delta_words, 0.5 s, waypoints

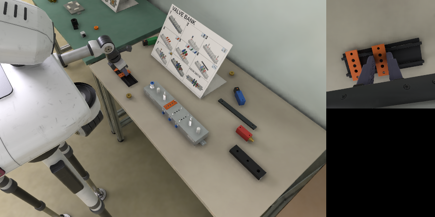R -208 910 919, 24 95 19, 62 0 -79, 25. Base. Camera 937, 0 80 60, 100 0 0

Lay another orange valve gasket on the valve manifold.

R right 15 up 35 near 11 close 25 B500500500
